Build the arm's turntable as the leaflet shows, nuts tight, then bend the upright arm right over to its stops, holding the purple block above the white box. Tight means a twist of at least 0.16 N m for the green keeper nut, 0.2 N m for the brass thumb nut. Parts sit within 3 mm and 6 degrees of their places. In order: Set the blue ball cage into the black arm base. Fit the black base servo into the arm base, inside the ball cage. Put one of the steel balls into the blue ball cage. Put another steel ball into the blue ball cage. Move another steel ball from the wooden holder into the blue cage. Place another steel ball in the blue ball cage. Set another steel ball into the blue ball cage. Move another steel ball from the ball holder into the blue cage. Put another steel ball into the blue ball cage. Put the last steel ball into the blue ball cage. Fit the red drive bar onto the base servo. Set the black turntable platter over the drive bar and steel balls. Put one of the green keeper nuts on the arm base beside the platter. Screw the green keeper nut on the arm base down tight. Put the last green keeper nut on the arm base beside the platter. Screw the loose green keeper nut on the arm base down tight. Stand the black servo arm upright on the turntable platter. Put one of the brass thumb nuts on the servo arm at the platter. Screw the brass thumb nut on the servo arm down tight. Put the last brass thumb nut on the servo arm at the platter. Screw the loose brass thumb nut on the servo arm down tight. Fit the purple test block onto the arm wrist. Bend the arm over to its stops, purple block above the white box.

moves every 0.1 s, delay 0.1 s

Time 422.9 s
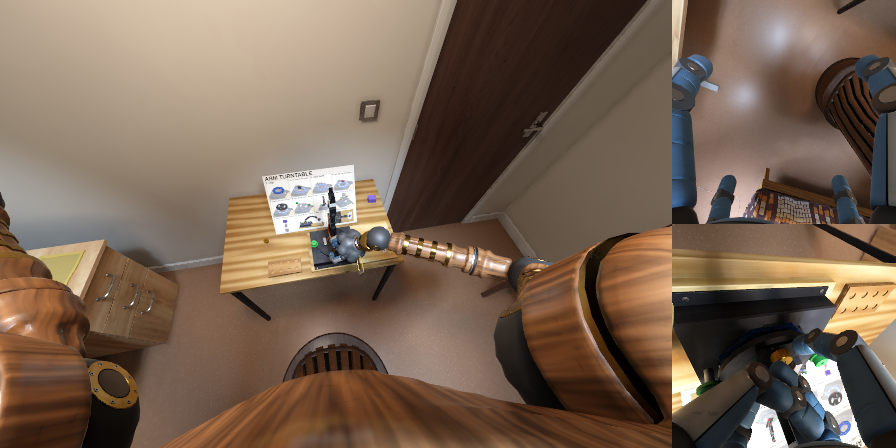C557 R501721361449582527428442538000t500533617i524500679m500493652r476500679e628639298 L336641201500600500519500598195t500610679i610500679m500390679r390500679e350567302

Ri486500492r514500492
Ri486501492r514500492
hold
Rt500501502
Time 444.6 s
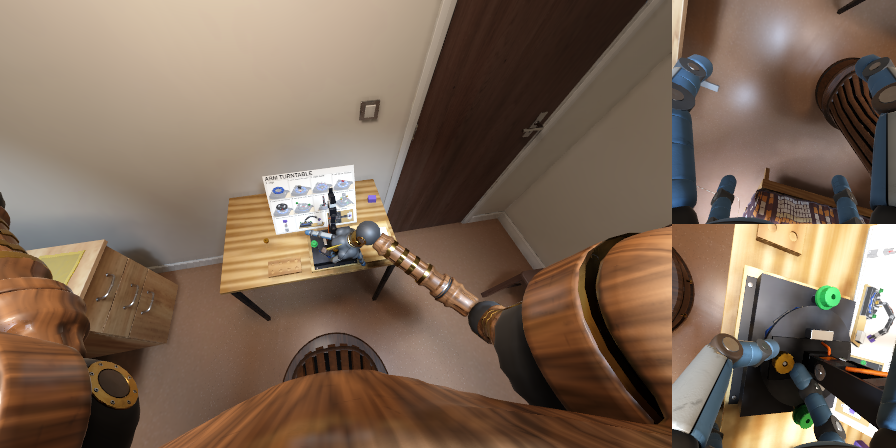C557 R501722361462589524537491592023t500480679i645500658m500522680r358500661e607662276 L336641201500600500519500598195t500610679i610500679m500390679r390500679e351567302

Rt500505497i500500501m500491495r497500497
Rt500513492i495500505m500479488r501500500
Rt500519487i493500506m500468480r504500503
Rt500520486i490500508m500467478r506500505
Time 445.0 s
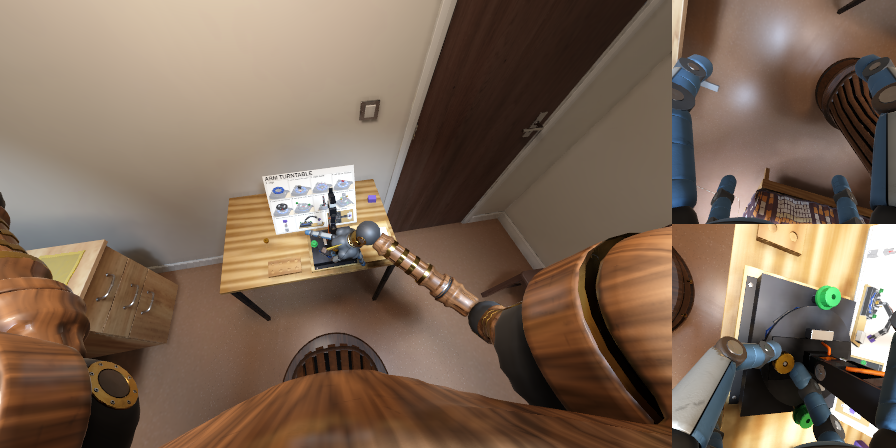C557 R501722361462589524537491592019t500483679i643500660m500521679r361500664e607662276 L336641201500600500519500598195t500610679i610500679m500390679r390500679e351567302

Rt500521487i491500507m500467478r505500504
Ri494500504r504500503
Rt500520488i497500502
Rr503500502
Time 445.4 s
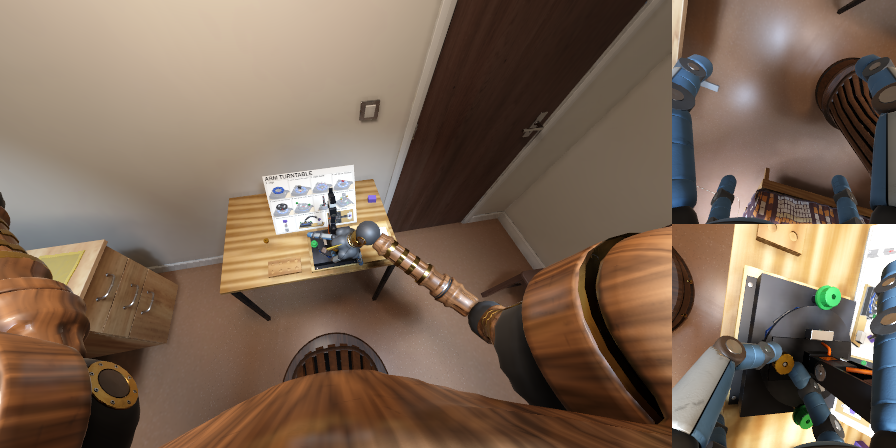C557 R501722361462589524537491592018t500483678i630500670m500520679r367500669e607662276 L336641201500600500519500598195t500610679i610500679m500390679r390500679e351567302

hold
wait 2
R501498499i502500499r502500501
hold
R501498499
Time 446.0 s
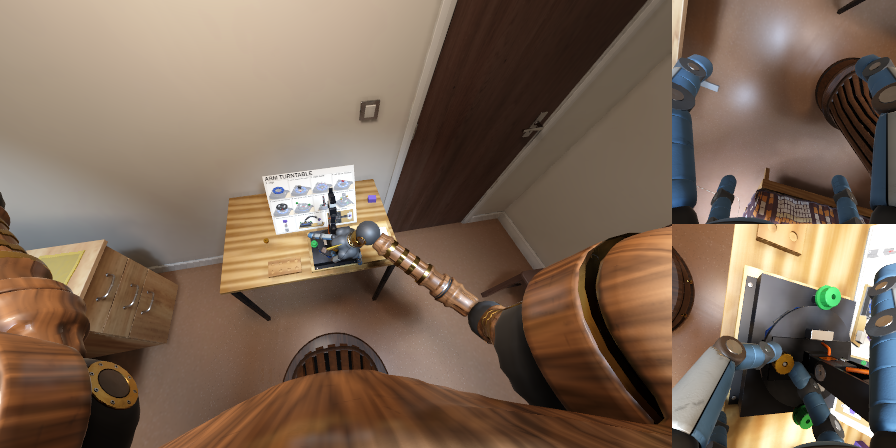C557 R501722361462589524537491592018t500483678i627500672m500520679r371500671e606662276 L336641201500600500519500598195t500610679i610500679m500390679r390500679e351567302

Rr503500502
hold
R501498499
R501497499501505501500
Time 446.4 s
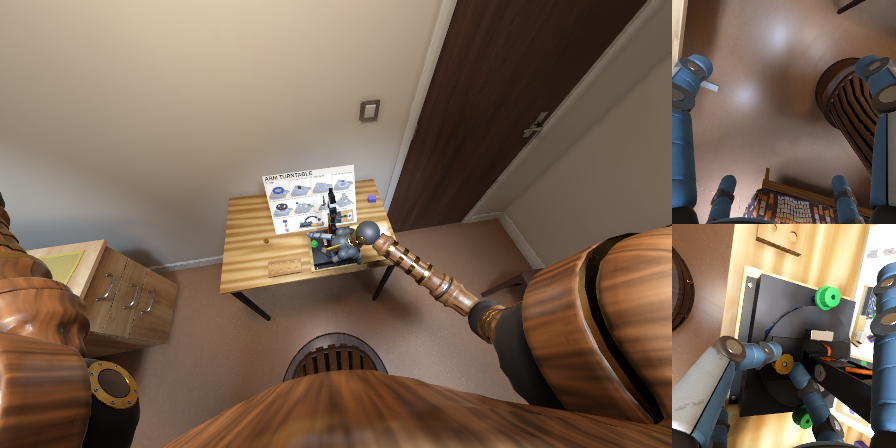C557 R501722361462589524537491592018t500483678i629500671m500520679r374500673e606662276 L336641201500600500519500598195t500610679i610500679m500390679r390500679e351567302

R500497498501512501500
R500498498500516500500r499500499
R499498498500519500500
R500498498501520500500r500500499
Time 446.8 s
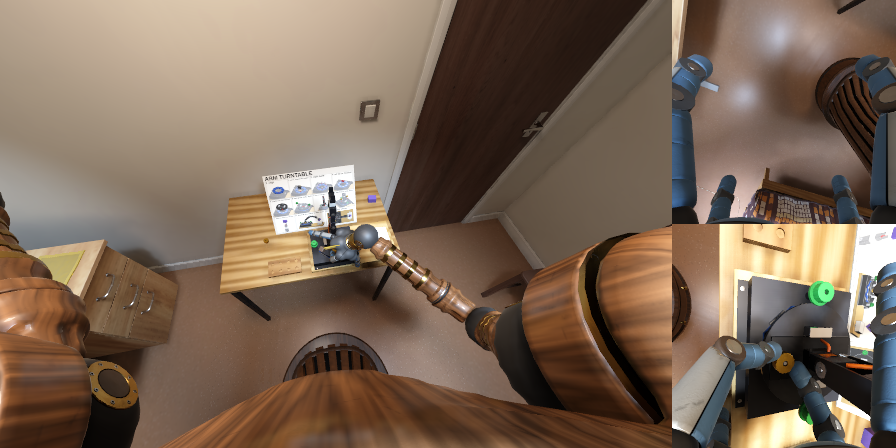C557 R500721361465589529550492586018t500483678i629500671m501520679r375500674e603665272 L336641201500600500519500598195t500610679i610500679m500390679r390500679e351567302

R500498499501520500500m497467478r503500501
R500498499501518499500m495467478r504500502
R500498499501514499500m493467478r506500503e488505497
R501498500501508500500
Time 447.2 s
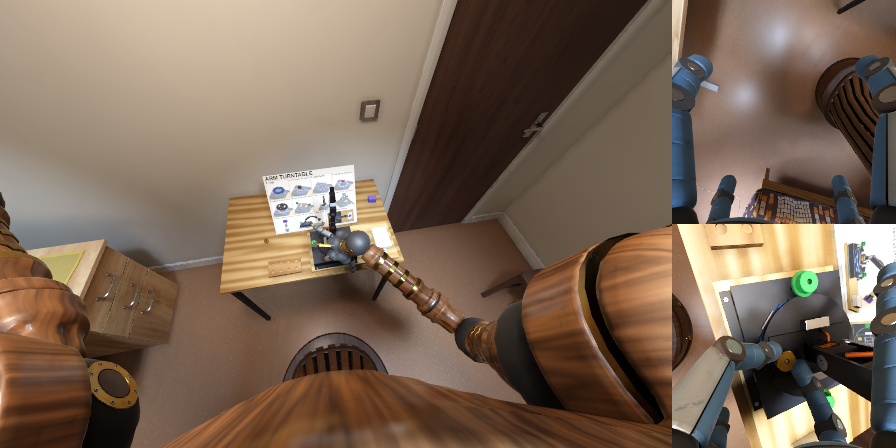C557 R500721361474589537572492568018t500483678i629500671m505520679r377500674e596669266 L336641201500600500519500598195t500610679i610500679m500390679r390500679e351567302

hold
Rm491467478r503500501
hold
hold
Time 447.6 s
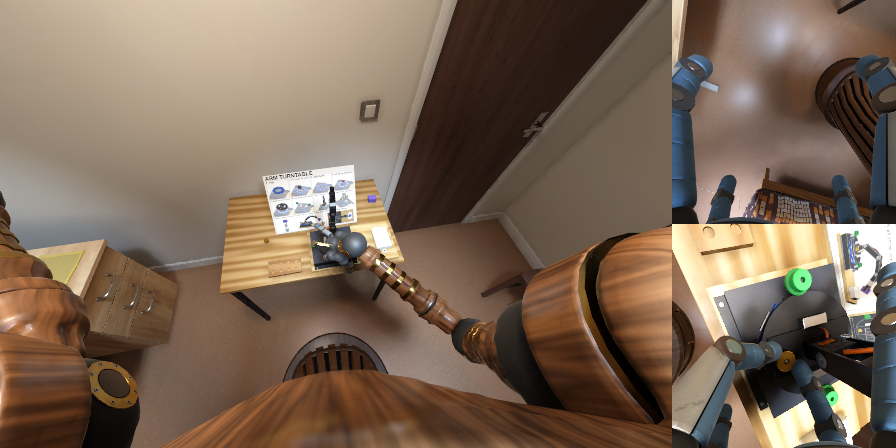C557 R500721361477589539577492563017t500483678i629500671m503520679r383500677e595669266 L336641201500600500519500598195t500610679i610500679m500390679r390500679e351567302

Rt501513493m497478487
Rt500503499m501495498r499500500
Rt500499500m502501500
Rt500499500m502502500
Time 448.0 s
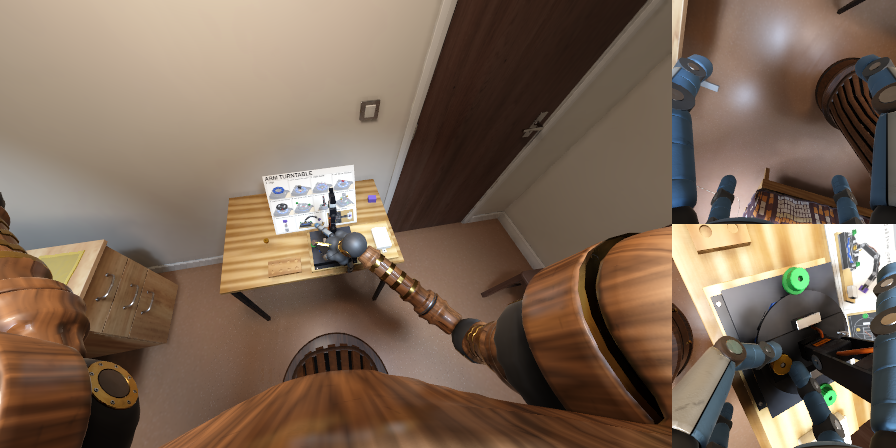C557 R500721361477589540577492563019t500482679i629500671m502520680r383500677e595669266 L336641201500600500519500598195t500610679i610500679m500390679r390500679e351567302

Rt500498499m501502499
Rt500498499m501502499
Rt500493499i505500497m499505499r492500496
Rt500494500i509500494m498504500r483500490
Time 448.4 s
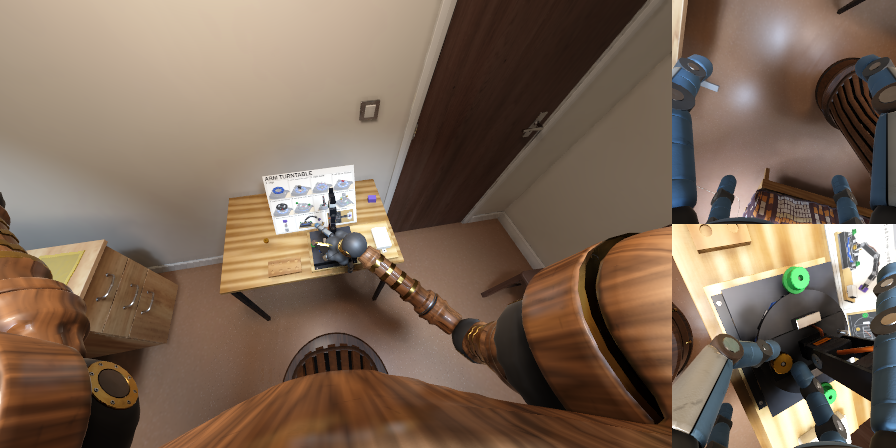C557 R500721361477589540577491563024t500480678i629500671m503523679r383500677e595669266 L336641201500600500519500598195t500610679i610500679m500390679r390500679e351567302

Rt500495501i511500491r483500490
Ri510500492m498501500r484500489
R502498498i509500492r487500490
R503494496i506500495r490500492
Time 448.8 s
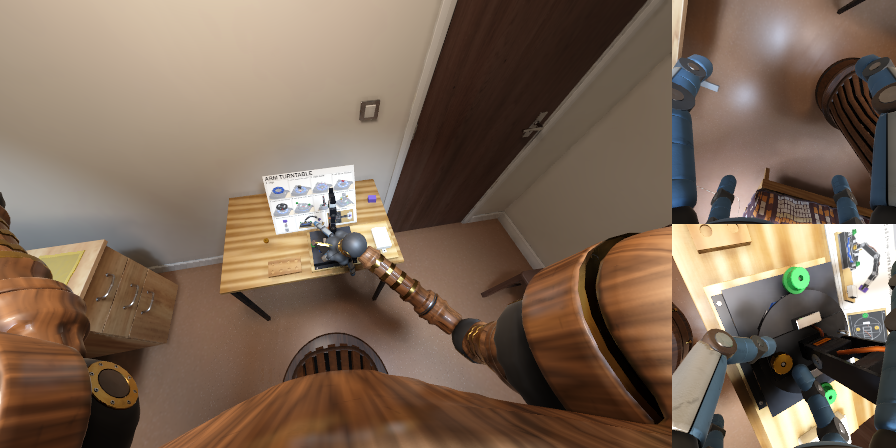C557 R500721361477589540577491563033t500473679i641500662m501526679r363500665e595669266 L336641201500600500519500598195t500610679i610500679m500390679r390500679e351567302

R504488494i504500496
R506481491
R507475488r499500499e509496503
R506473487e515492512
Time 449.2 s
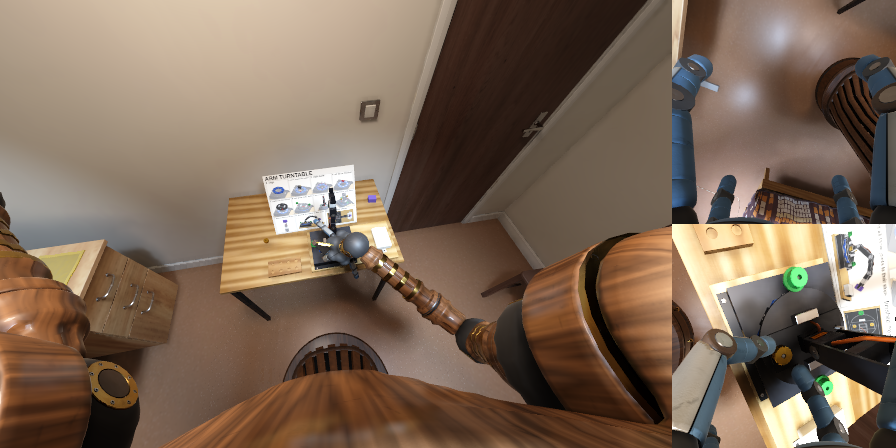C557 R501716359477589540577491563034t500473679i645500658m500526679r354500658e598668266 L336641201500600500519500598195t500610679i610500679m500390679r390500679e351567302

R500477487e510494513
R490489490e493501508
R481500494e481507503
R479507497e478508501
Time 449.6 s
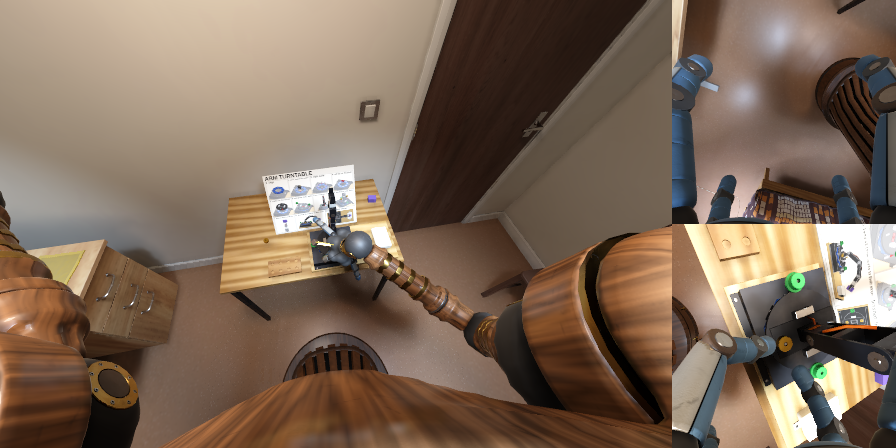C557 R499707354477589540577491563034t500473679i646500657m500527679r354500657e599667270 L336641201500600500519500598195t500610679i610500679m500390679r390500679e350567302

R483508498e482506500
R492504498500500500500e490503500
R499500498e496501500
Re498500500
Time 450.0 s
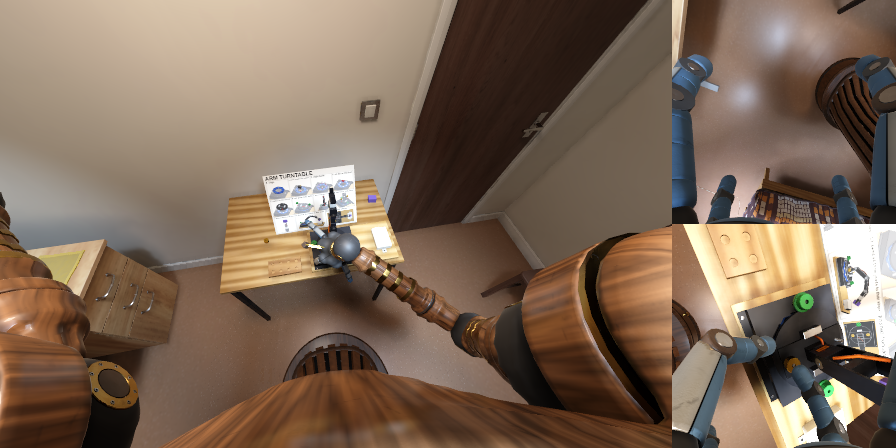C557 R493710353478589540577491563034t500473679i646500657m500527679r354500657e595669270 L336641201500600500519500598195t500610679i610500679m500390679r390500679e351567302

hold
Rt500510500i499500500r496500496
Rt500516495i487500510r508500507
Rt500524485i486500510r514500511
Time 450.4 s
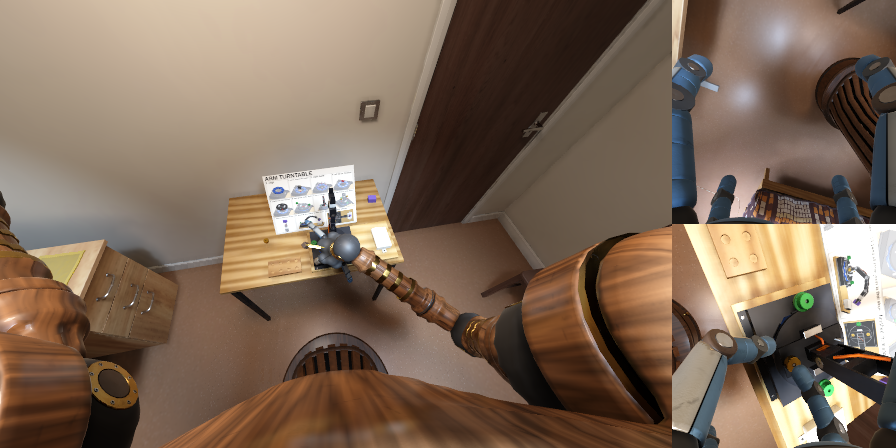C557 R493710353477589540577491563031t500475679i645500658m500527679r353500657e595669270 L336641201500600500519500598195t500610679i610500679m500390679r390500679e351567302

Rt500526480i486500510
Rt500523480i485500509r514500510
Rt500518484i485500508r515500509
Rt500515485i485500508r515500509
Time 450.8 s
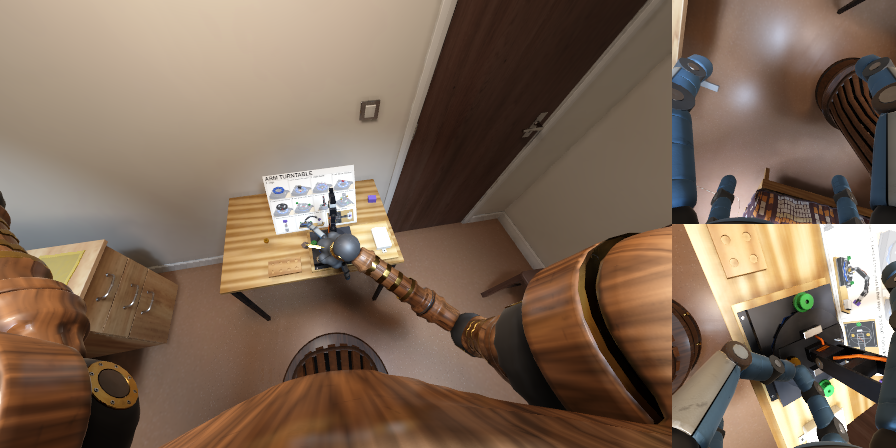C557 R493710353477589540577491563000t500510656i626500671m500527679r370500670e595669270 L336641201500600500519500598195t500610679i610500679m500390679r390500679e351567302

Rt500514486i484500507r515500508
Rt500513484i484500506r516500507
Rt500512480i484500506r516500507
Rt500508482i484500505r516500506
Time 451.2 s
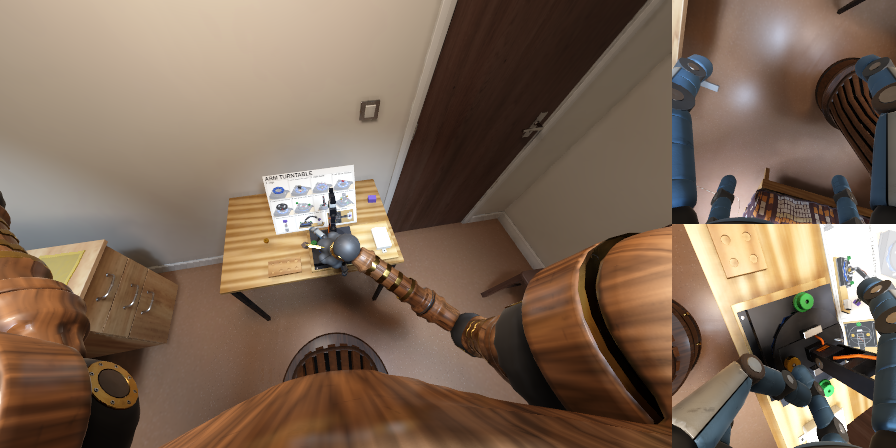C557 R493710353477589540577491563000t500526639i609500679m500527679r387500679e595669270 L336641201500600500519500598195t500610679i610500679m500390679r390500679e351567302

Rt500504489i483500504r517500505
Ri483500503r517500504
Rt500500498i483500502m500493500r517500503
Ri483500502m500486493r517500503
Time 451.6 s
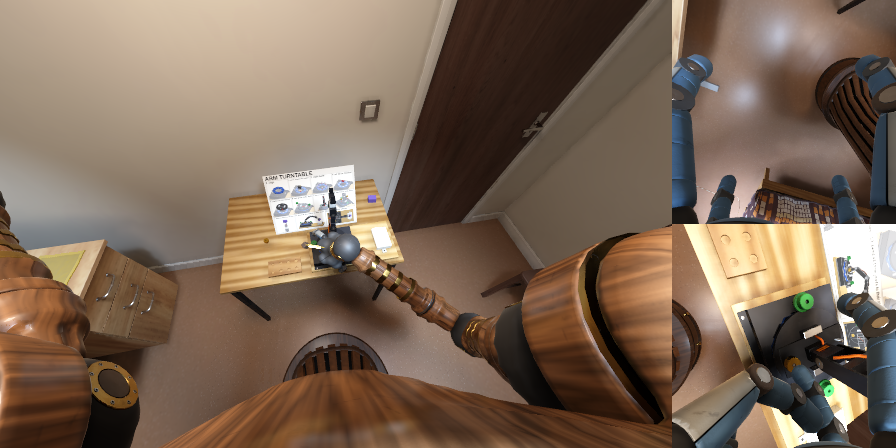C557 R493710353477589540577491563000t500534622i586500685m500526679r410500686e595669270 L336641201500600500519500598195t500610679i610500679m500390679r390500679e351567302

Ri483500501m500486493r517500502
Ri483500500m500486492r517500501
Rt500500501i483500499m500487491r517500500
Ri484500498m500487491r517500499
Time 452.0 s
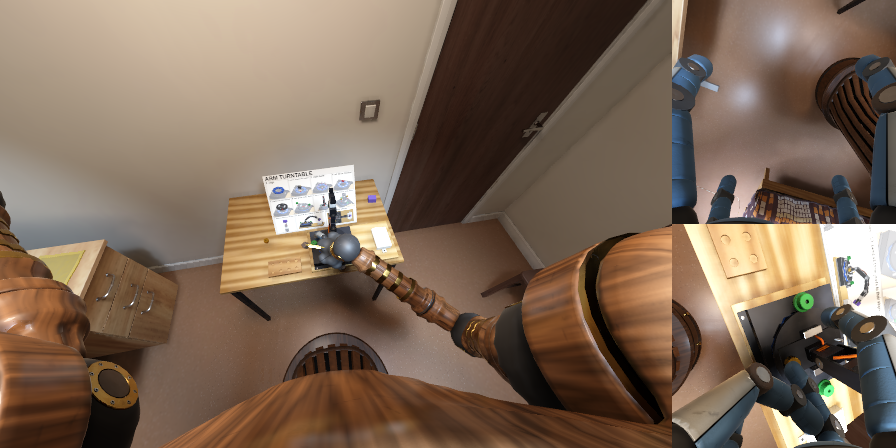C557 R493710353477589540577491563000t500534621i567500686m500512672r428500689e595669270 L336641201500600500519500598195t500610679i610500679m500390679r390500679e351567302

Ri484500498m500488490r517500499
Ri484500497m500488490r517500498
Ri484500496m500488490r516500497
Ri485500496m500489490r512500497
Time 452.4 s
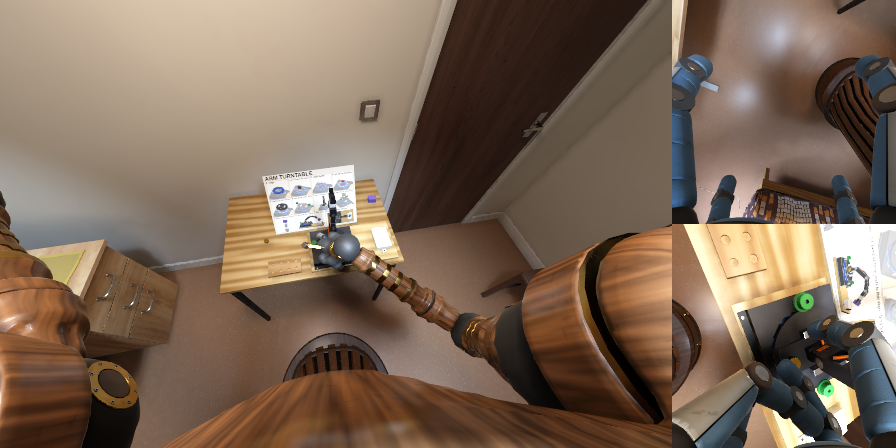C557 R493710353477589540577491563000t500534619i545500683m500501663r452500687e595669270 L336641201500600500519500598195t500610679i610500679m500390679r390500679e351567302

Ri487500497m500489489r509500497
Rm500489489r507500497
Rm500489489r506500497
R501497500t500501502m500490489r505500497
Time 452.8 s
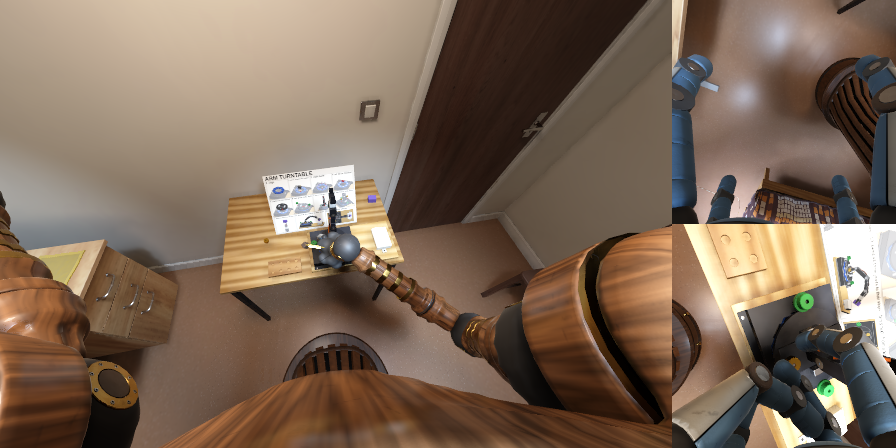C557 R493710353477589540577491563000t500533619i530500679m500497657r464500683e595669270 L336641201500600500519500598195t500610679i610500679m500390679r390500679e351567302

R501488500t500501501r505500497
R499477499501498499500r504500497
R496466500502494497500t500501502
R494461502503491495500t500501503
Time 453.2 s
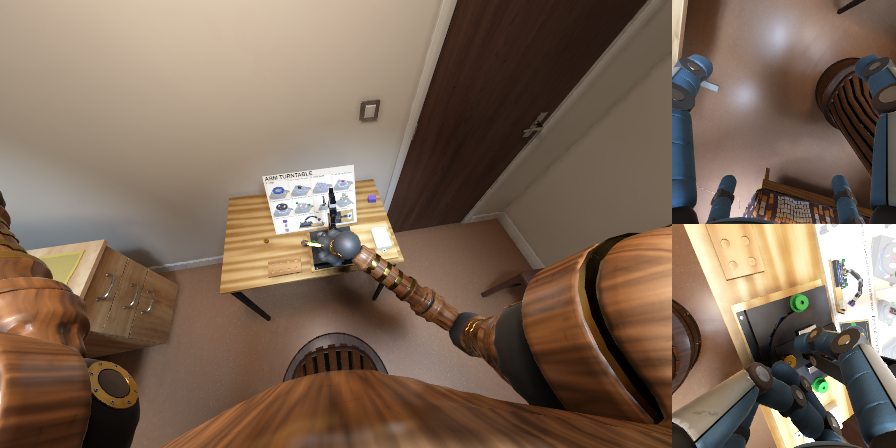C557 R493705353477589540576491564000t500533618i530500679m500495653r469500680e593669270 L336641201500600500519500598195t500610679i610500679m500390679r390500679e351567302

R490464504504486492500t500501504m500492493
R486471505506482490500e464507506
R485481504506481490500e465507501
R487488504506482490500
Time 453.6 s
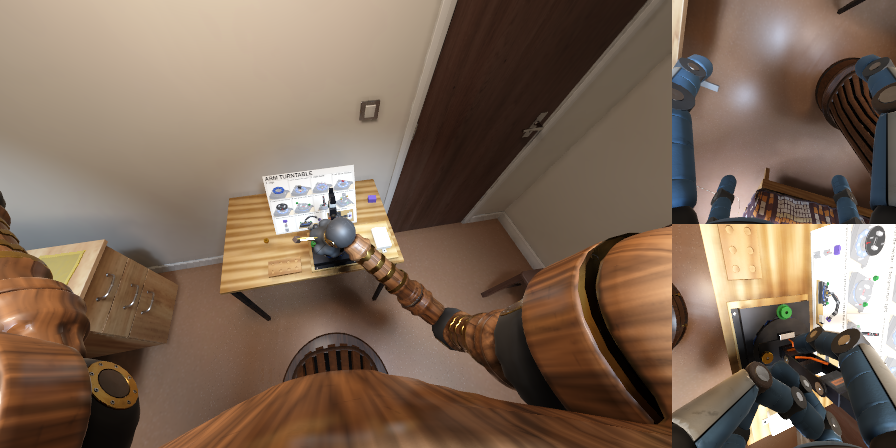C557 R488690355479589541560479577000t500534618i530500679m500495653r470500679e582671274 L336641201500600500519500598195t500610679i610500679m500390679r390500679e351567302

R487491504506482490500t500500502
R487495505506481489500t500500501
R486498506507480489500e497494526
R484499506507478489500t500501502m500492493e492495520
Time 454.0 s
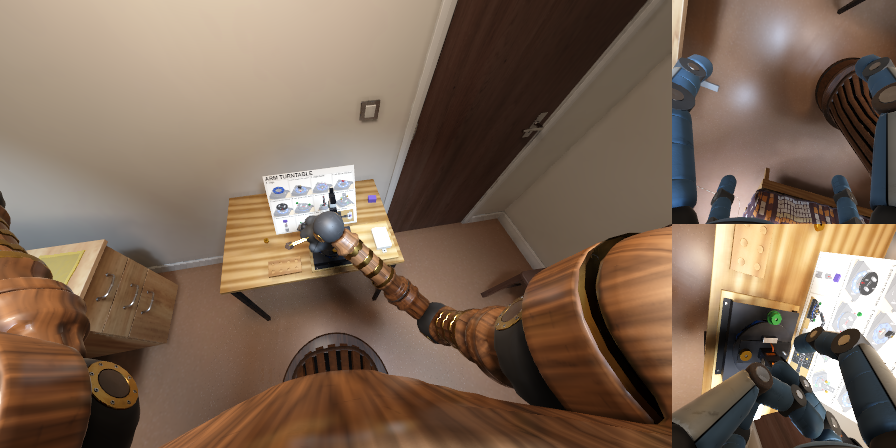C557 R482686358481589542531465588000t500533618i530500679m500494652r470500679e574671279 L336641201500600500519500598195t500610679i610500679m500390679r390500679e351567303

R481502506507475486500t500501503e494492526
R478505507508471484500t500502504m500492494
R476508509508468482500
R474512510508466481500
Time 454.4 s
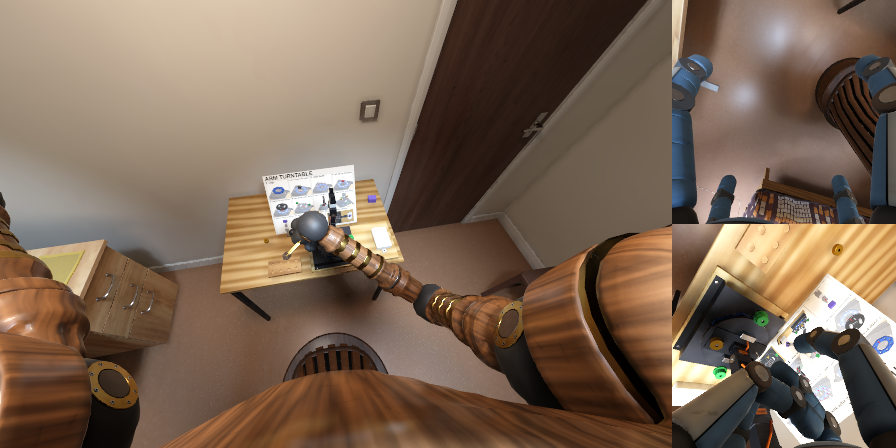C557 R472688362485588545480453586000t500533617i530500679m500494652r470500679e573664299 L336642201500600500519500598195t500610679i610500679m500390679r390500679e351567302

R473515510508464480500e497470555
R474516509508464480500t500501502e492467553
R474518509507464480500t500500501e486466548
R474519509506465479500e480466543
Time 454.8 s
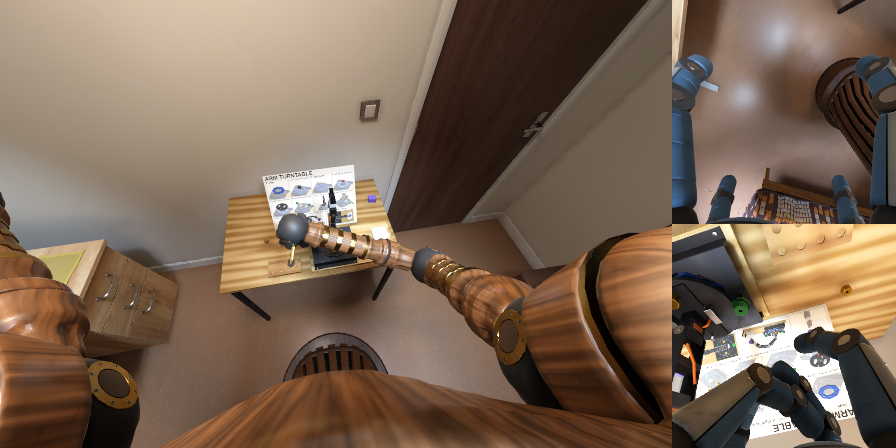C557 R459694366488587548427460555000t500533618i530500679m500495653r470500679e569650321 L336641201500600500519500598195t500610679i610500679m500390679r390500679e351567302

R474520509506465478500t500501502e474466539
R474521509506465478500t500502503m500492492e471467534
R474522510505465478500t500502504e467467529
R475522510505465478500e464468525
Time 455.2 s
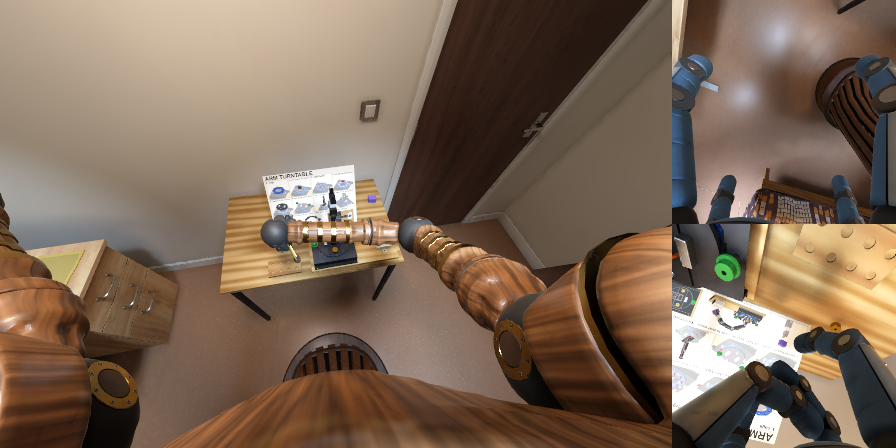C557 R447704371492585551401488504000t500533617i530500679m500494652r470500679e555636336 L336641200500600500519500598195t500610679i610500679m500390679r390500679e351567302

R475521509504465478500t500501505m500492494e460469520
R475522509504466477500
R475521510504466477500t500501502
R475521509503466476500
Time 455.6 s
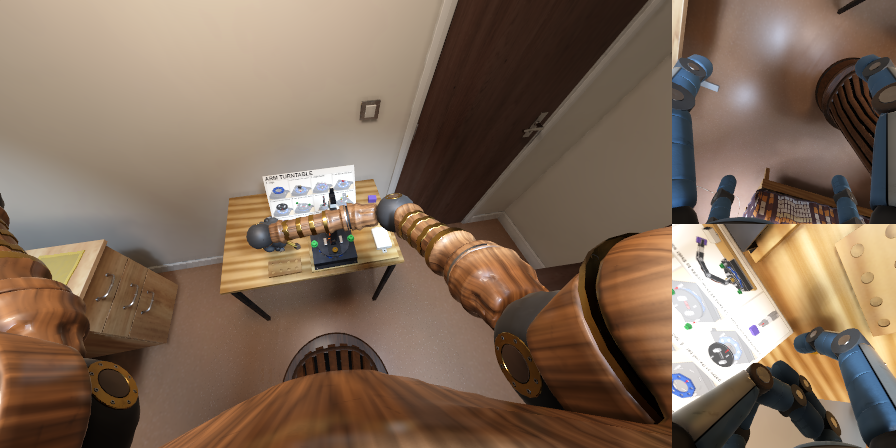C557 R437712375494584553410519460000t500533618i530500679m500494653r470500679e542626342 L336641200500600500519500598195t500610679i610500679m500390679r390500679e351567302

R475521509503466476500
R474521509503467476500
R476520510503468477500t500501503
R478518509502471479500t500501504e455492481
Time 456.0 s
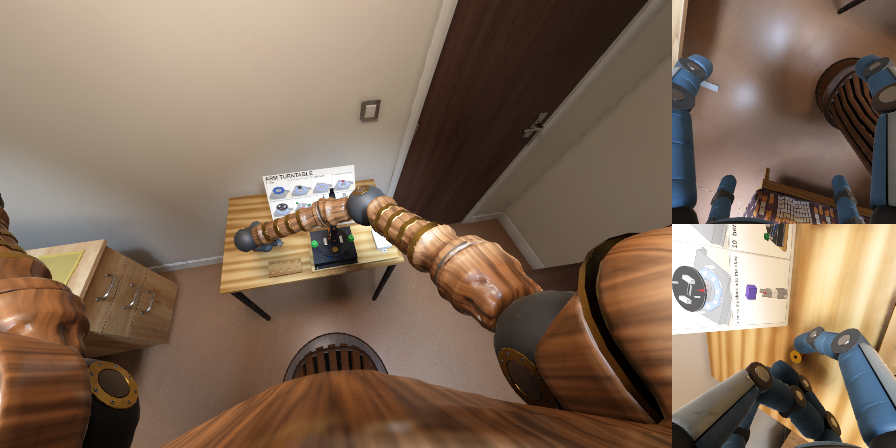C557 R425722379498583556454549426000t500533617i530500679m500494653r470500679e520618340 L336641200500600500519500598195t500610679i610500679m500390679r390500679e351567302

R484514506501477483500e464495482
R489509504501484488500t500501505e474500483
R496505502501491494500e486501490
R501501500t500501502
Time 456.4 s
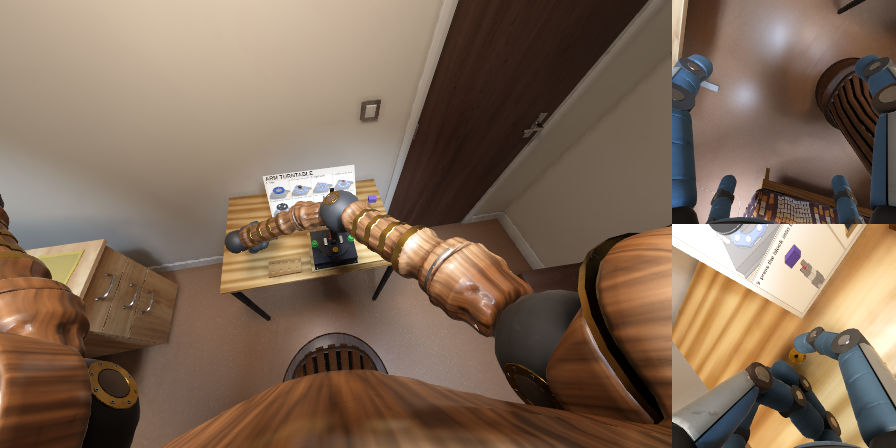C557 R416729383500582557497557418000t500533618i530500679m500494653r470500679e505616333 L337641200500600500519500598195t500610679i610500679m500390679r390500679e352567302

hold
hold
hold
Rt500501503
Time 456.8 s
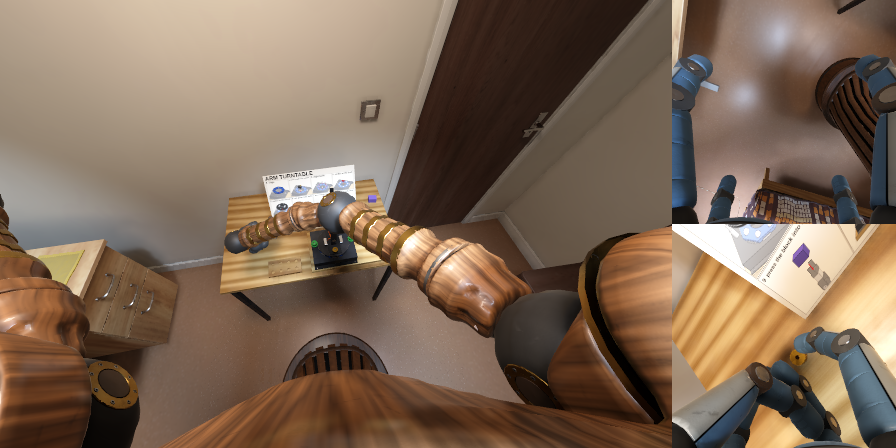C557 R416729383500582558500558418000t500533617i530500679m500494653r470500679e504615333 L337641200500600500519500598195t500610679i610500679m500390679r390500679e351567302

R501502499t500501504
R501509499t500501505
R501516499
R501522498500499500500
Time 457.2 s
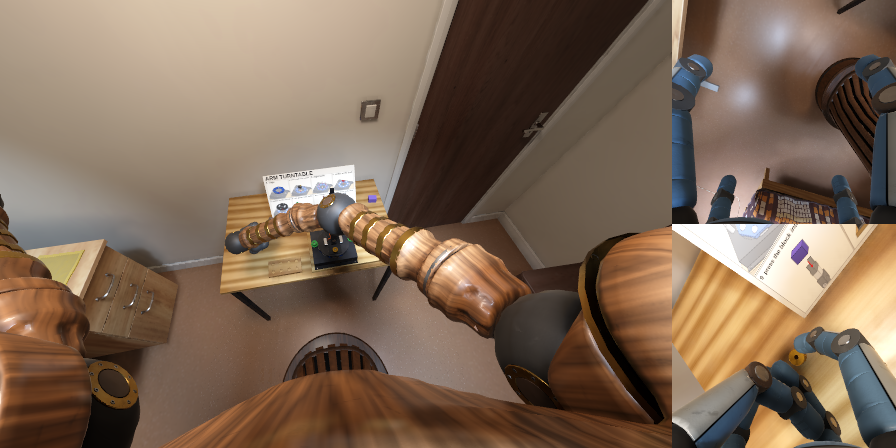C557 R416732383500582558500558418000t500533617i530500679m500494653r470500679e502618330 L337641200500600500519500598195t500610679i610500679m500390679r390500679e351567302

R501523498t500501502
R502517499
R502510499
R502504499
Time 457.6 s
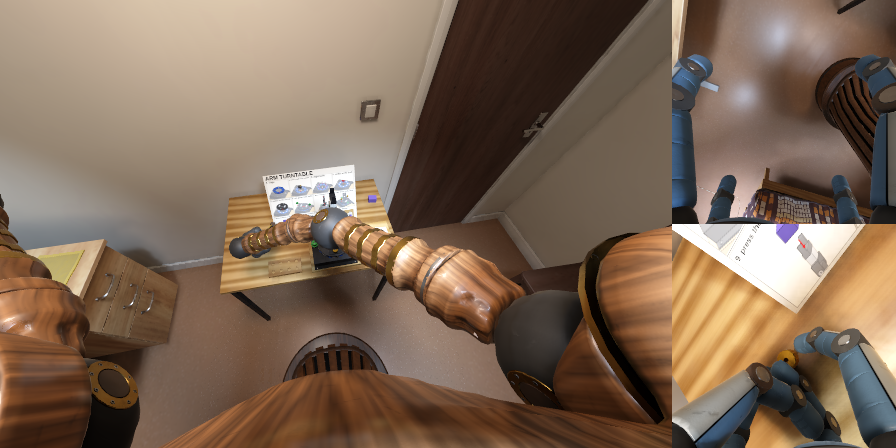C557 R416741383500582557501557418000t500533617i530500679m500494653r470500679e500622324 L337641200500600500519500598195t500610679i610500679m500390679r390500679e352567302

Rt500501503
Rt500501504
Rt500501505
Ri493501500r507500500
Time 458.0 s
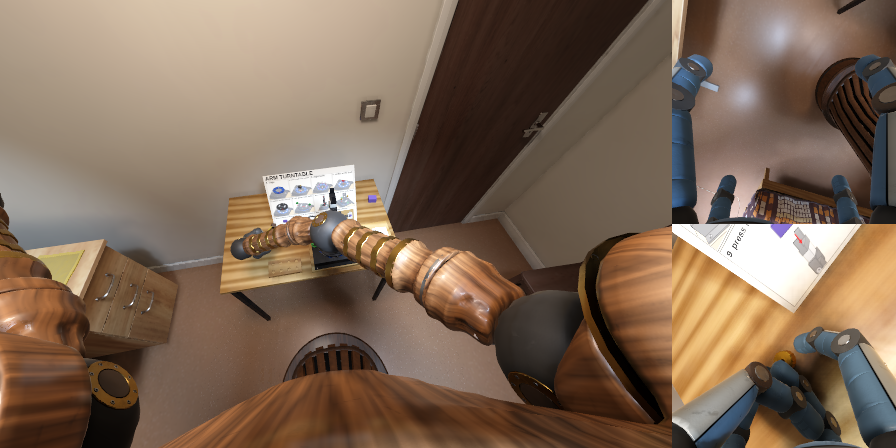C557 R416742383500582558501558418000t500533617i529499679m500494653r470500679e499623323 L337641200500600500519500598195t500610679i610500679m500390679r390500679e351567302

hold
Rt500501502i493501500r507500500
Ri493501500r507500500
Ri493502500r507500500
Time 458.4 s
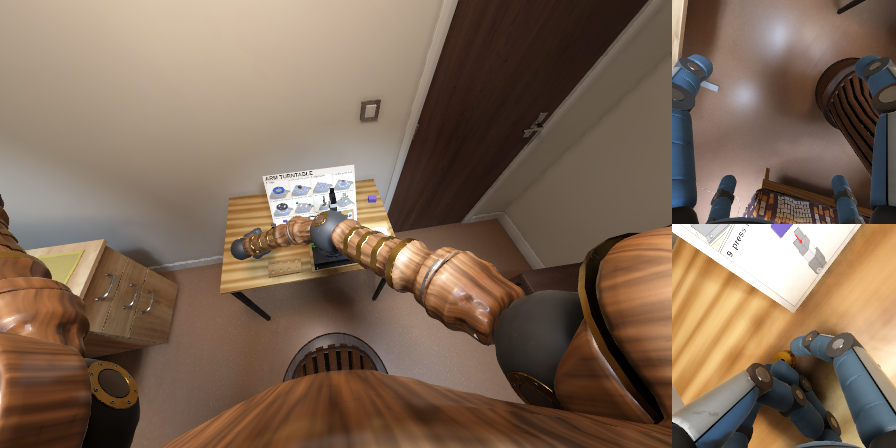C557 R416742383500582558501558418000t500533618i523500679m500494653r476500679e499623323 L337641201500600500519500598195t500610679i610500679m500390679r390500679e351567302

Ri493502500r507500499
Rt500501503i493502499r507500499
Rt500501504i491503497r508500498
Rt500501505r509500497
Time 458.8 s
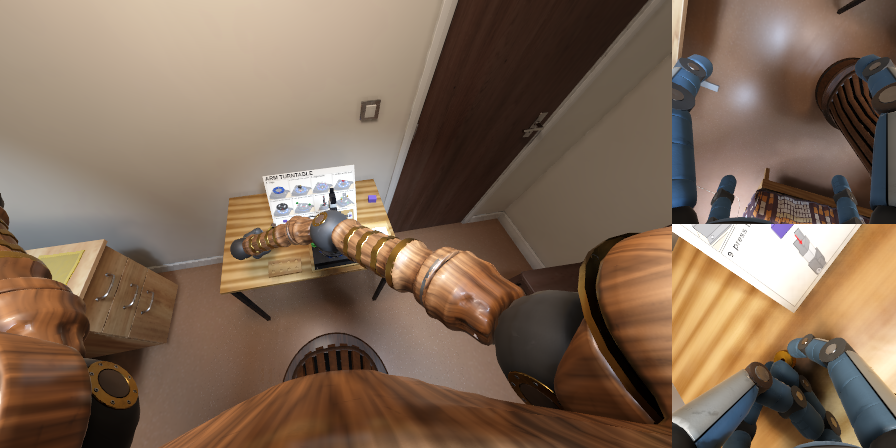C557 R416742383500582558501558418000t500533617i520500681m500494653r480500681e499623324 L337641201500600500519500598195t500610679i610500679m500390679r390500679e351567302

Rr509500497
hold
Rt500501502
Rt500500502i491502496
R501498500
R501493500t500501503
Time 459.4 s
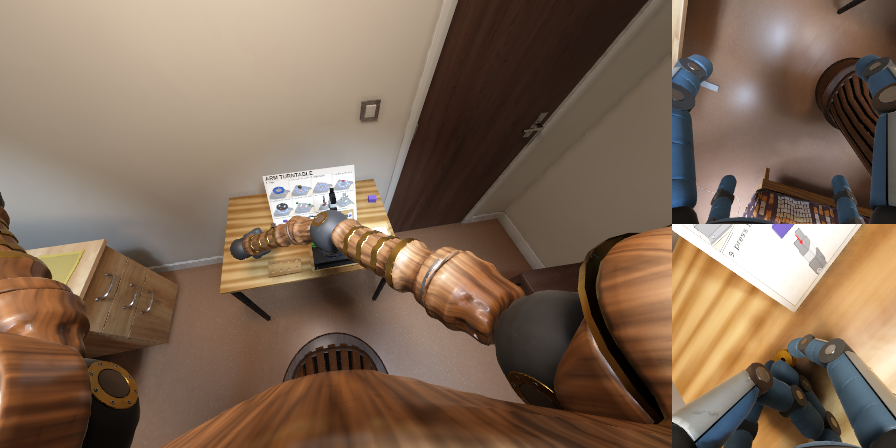C557 R416741383500582558501558418000t500533617i520500682m500494653r481500681e499623324 L337641201500600500519500598195t500610679i610500679m500390679r390500679e351567302

R503485497m500492492
R507475493t500501504i491500497
R513469487t500501505r509500496e519481526
R519466479
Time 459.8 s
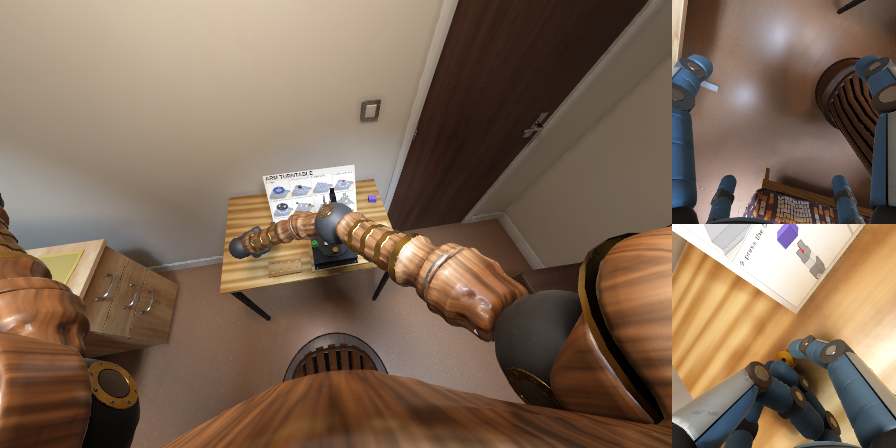C557 R418734381499582558501558418000t500533617i520502682m500493651r480500682e507617333 L337641200500600500519500598195t500610679i610500679m500390679r390500679e352567302

R522465474
R526463469
R529462465e525482522
R531462463e523482519
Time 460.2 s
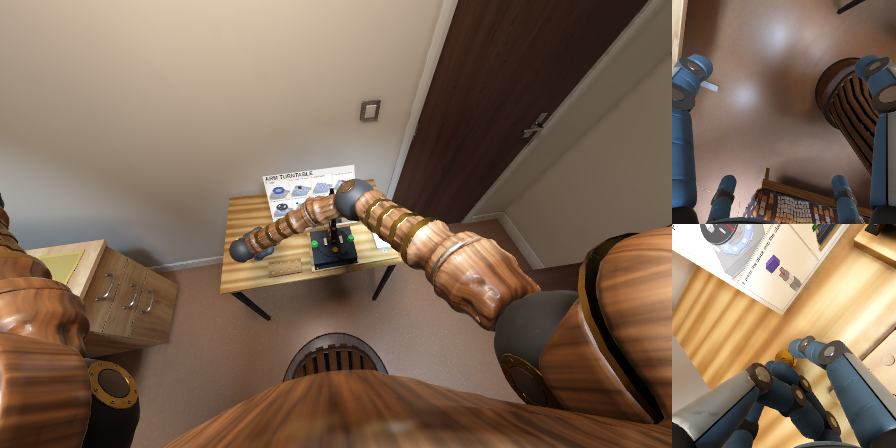C557 R426721371498582558501558418000t500533617i520501683m500494652r481501682e517612342 L337642200500600500519500598195t500610679i610500679m500390679r390500679e351567302

R531462463e520484515
R530464464e517486512
R528467467e514489509
R523474474e509491506
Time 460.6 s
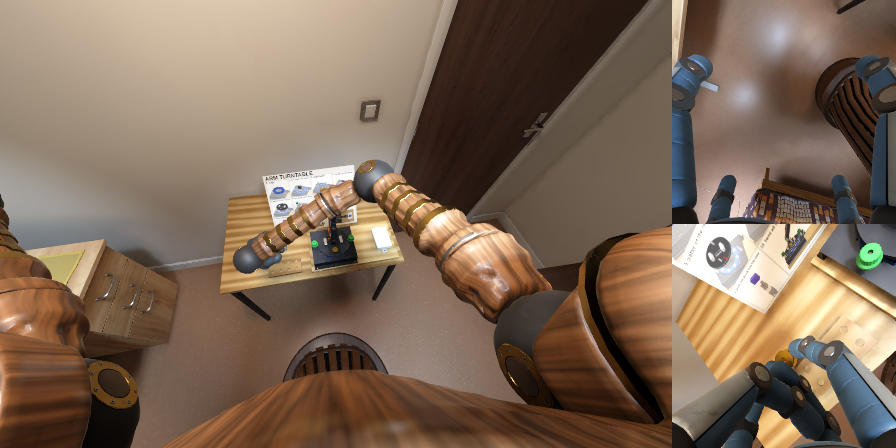C557 R440703353498582558501558418000t500533617i520501683m500494651r481501682e530603351 L336641200500600500519500598195t500610679i610500679m500390679r390500679e351567302

R516481482
R508490490
hold
R501499499
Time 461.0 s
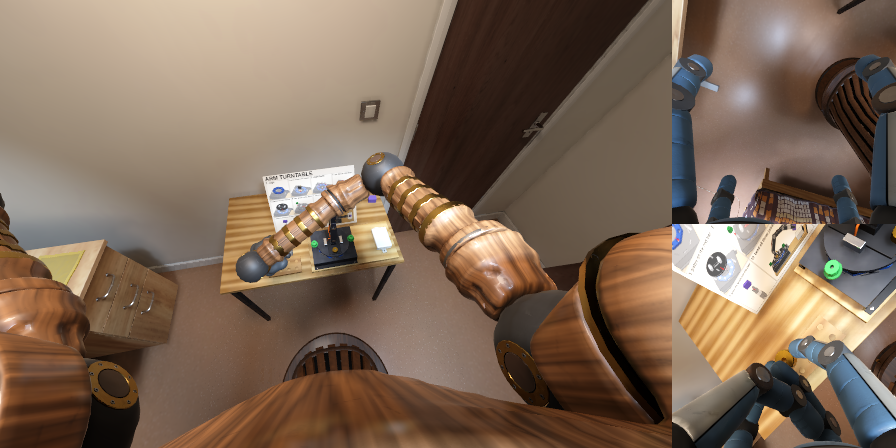C557 R445696347499582558501558418000t500533617i520501683m500494651r481501682e532601353 L336642201500600500519500598195t500610679i610500679m500390679r390500679e351567302

hold
hold
B505499500
B514496500
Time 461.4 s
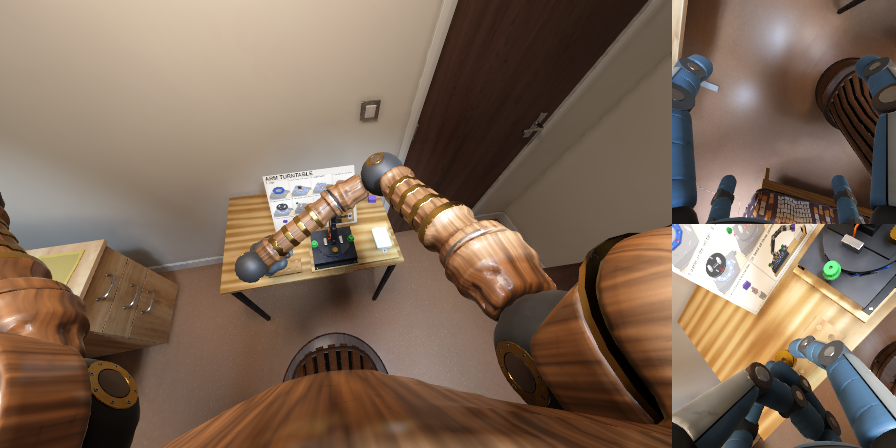C557 R446696347499582558501558418000t500533617i520501683m500494651r481501682e532601352 L336642200500600500519500598195t500610679i610500679m500390679r390500679e351567302

B525492500
B534489500
B540487500
B543487500
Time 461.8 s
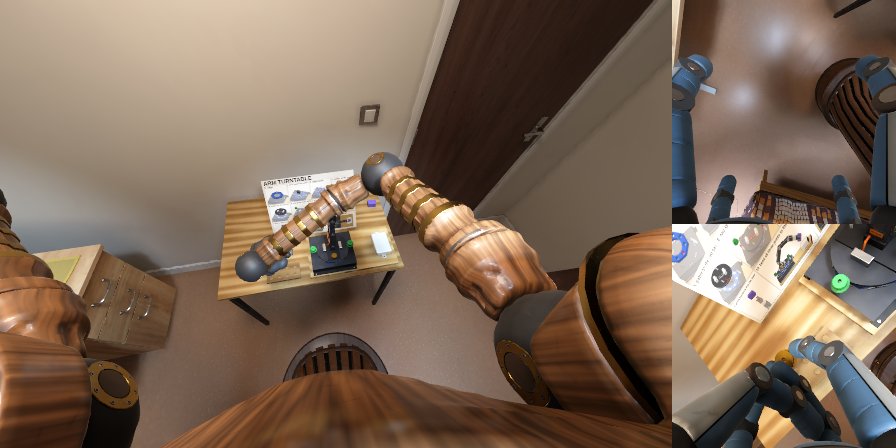C557 R446696348500582558501558418000t500533617i520501683m500494651r481501682e533601356 L337642202500600501519499598195t500610679i610500679m500390679r390500679e352567306

B542487500
R500498496500500500500 B537488500
B530490500
B522493500
